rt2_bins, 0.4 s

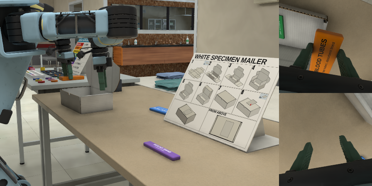R 372 -201 133, 7 -4 -100, 55 83 1, 59. L 361 156 137, 12 1 -99, -2 100 0, 53. Base. Camera -215 -1356 331, 54 82 -17, 83 -55 0

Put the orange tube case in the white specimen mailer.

0 160 97 127 129 131 80 108 131 93 121 128 128 128 142 128 128 128
